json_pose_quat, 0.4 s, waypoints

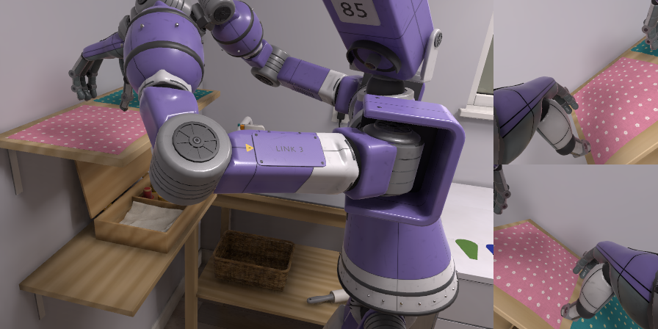R 524 -71 472, 17 2 -99, 98 10 17, 58, tips 15 11 124, 21 83 125, 4 83 125, -12 84 121. L 525 142 471, 17 -2 -99, -98 9 -17, 58, tips 15 -10 124, 21 -83 125, 4 -83 125, -13 -84 121. Base. Camera 93 818 676, 20 -90 -40, -97 -24 6
{"right": {"position": [0.524, -0.071, 0.472], "rotation": [0.055, 0.667, 0.740, 0.066], "gripper": 0.058, "thumb": [0.015, 0.011, 0.124], "index": [0.021, 0.083, 0.125], "middle": [0.004, 0.083, 0.125], "ring": [-0.012, 0.084, 0.121]}, "left": {"position": [0.525, 0.142, 0.471], "rotation": [0.056, -0.670, 0.738, -0.064], "gripper": 0.058, "thumb": [0.015, -0.010, 0.124], "index": [0.021, -0.083, 0.125], "middle": [0.004, -0.083, 0.125], "ring": [-0.013, -0.084, 0.121]}, "base": [0.000, 0.000, 0.000]}

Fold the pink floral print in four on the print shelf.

{"right": {"position": [0.613, -0.076, 0.417], "rotation": [0.012, 0.697, 0.717, 0.010], "gripper": 0.057, "index": [0.021, 0.084, 0.125]}, "left": {"position": [0.608, 0.139, 0.416], "rotation": [0.010, -0.716, 0.698, -0.010], "middle": [0.004, -0.083, 0.126]}}
